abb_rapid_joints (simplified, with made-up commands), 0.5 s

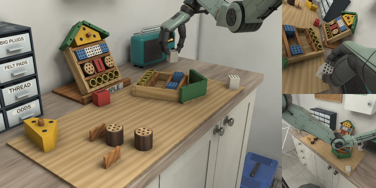R joints 34 43 61 38 -102 -84, 666 -244 125, 1 -1 -100, 51 86 0, 32, tips 19 30 149, 31 81 150, 8 82 150, -13 51 68. Torso joints 776. Base. Camera -58 805 469, 60 -69 -40, -76 -65 0
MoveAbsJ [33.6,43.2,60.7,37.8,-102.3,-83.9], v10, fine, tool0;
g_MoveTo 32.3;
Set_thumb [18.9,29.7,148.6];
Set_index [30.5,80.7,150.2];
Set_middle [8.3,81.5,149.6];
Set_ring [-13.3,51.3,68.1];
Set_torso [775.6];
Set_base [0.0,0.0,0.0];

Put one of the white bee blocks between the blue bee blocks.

MoveAbsJ [32.0,30.3,87.6,37.4,-105.0,-63.2], v300, fine, tool0;
g_MoveTo 17.5;
Set_thumb [22.0,53.5,141.8];
Set_index [28.9,68.1,146.6];
Set_middle [7.9,72.0,146.1];
Set_ring [-13.3,51.4,68.1];
Set_base [0.2,0.0,0.0];
